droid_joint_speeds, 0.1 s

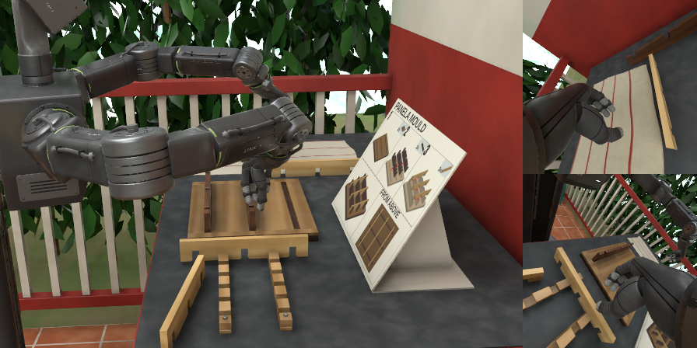R joints 121 74 -118 104 133 -77 -73, 419 -292 937, 0 0 -100, -12 99 0, 28, tips 13 19 105, 18 59 106, 3 59 106, -11 60 102, -23 62 92. L joints 101 37 -100 76 67 -69 61, 672 230 936, 0 0 -100, -96 -29 0, 28, tips 12 -19 105, 18 -60 105, 3 -59 105, -10 -60 102, -23 -62 92. Torso joints 606. Base. Camera 57 -1355 1392, 31 89 -34, 94 -34 -1

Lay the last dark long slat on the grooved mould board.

[-0.01, 0.00, 0.00, -0.01, 0.00, 0.00, -0.01, 0.65, 0.000, 0.000, 0.000, 0.000, 0.000, 0.000, 0.000, 0.000, 0.000, 0.000, 0.000, 0.000, 0.000, 0.000, 0.000, 0.00, -0.01, 0.00, -0.01, 0.00, 0.00, 0.00, 0.65, 0.000, 0.000, 0.000, 0.000, 0.000, 0.000, 0.000, 0.000, 0.000, 0.000, 0.000, 0.000, 0.000, 0.000, 0.000, 0.000, 0.170, 0.245, -0.53]
